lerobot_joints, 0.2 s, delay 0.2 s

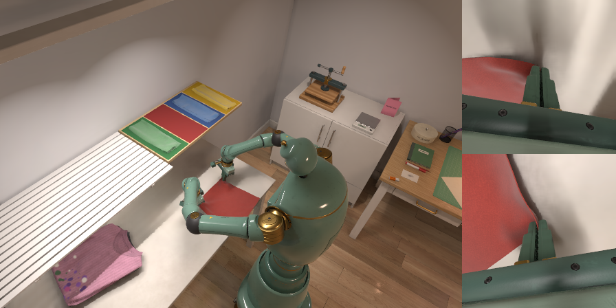R joints 79 25 -90 78 102 -88 10, 540 -118 829, 3 8 -100, 94 -34 0, 2. L joints 81 28 -95 76 111 -75 139, 542 116 829, -1 -26 -97, 95 -30 7, 2. Torso joints 318. Base. Camera -146 961 2302, 37 -61 -70, -81 -58 8
{"right_j1.pos": 78.9, "right_j2.pos": 25.2, "right_j3.pos": -90.4, "right_j4.pos": 78.3, "right_j5.pos": 101.6, "right_j6.pos": -87.6, "right_j7.pos": 10.0, "right_grip.pos": 2, "left_j1.pos": 81.5, "left_j2.pos": 28.3, "left_j3.pos": -95.1, "left_j4.pos": 76.3, "left_j5.pos": 110.7, "left_j6.pos": -74.5, "left_j7.pos": 139.1, "left_grip.pos": 1, "t1.pos": 318.5, "forward.pos": 0.0, "left.pos": 0.0, "turn_left.pos": 0.0}

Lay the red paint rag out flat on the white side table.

{"right_j1.pos": 78.9, "right_j2.pos": 25.3, "right_j3.pos": -90.4, "right_j4.pos": 78.4, "right_j5.pos": 101.6, "right_j6.pos": -87.6, "right_j7.pos": 10.1, "right_grip.pos": 0, "left_j1.pos": 81.5, "left_j2.pos": 28.2, "left_j3.pos": -95.1, "left_j4.pos": 76.4, "left_j5.pos": 110.6, "left_j6.pos": -74.6, "left_j7.pos": 139.3, "left_grip.pos": 0, "t1.pos": 318.5, "forward.pos": 33.2, "left.pos": -1.0, "turn_left.pos": 0.0}
